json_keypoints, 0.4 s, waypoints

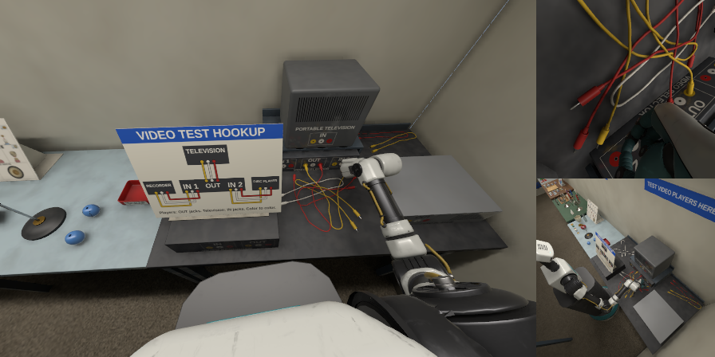R 527 -458 64, 66 -53 -53, 19 80 -57, 0, tips 18 40 106, 19 50 107, 7 45 63, -10 43 56, -22 42 51. Base. Head -9 52. Camera 77 -16 661, 59 -9 -80, -15 -99 0
{"arm": {"points": [447.5, -394.2, 127.9, 525.1, -465.7, 69.8, 528.9, -449.6, 58.5], "thumb": [17.6, 39.9, 105.8], "index": [19.4, 50.1, 107.1], "middle": [6.8, 45.3, 62.9], "ring": [-10.0, 42.7, 56.1], "little": [-21.6, 42.0, 51.1]}, "base": [0.0, 0.0, 0.000], "head": [-0.151, 0.900]}

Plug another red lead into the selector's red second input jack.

{"arm": {"points": [450.2, -393.8, 144.6, 513.5, -467.3, 73.1, 520.7, -450.5, 65.1], "thumb": [18.8, 46.6, 102.3], "index": [20.5, 44.7, 104.1], "middle": [6.8, 45.4, 62.9], "ring": [-10.1, 42.8, 55.7], "little": [-21.3, 41.5, 51.8]}, "base": [0.0, 0.1, 0.000]}
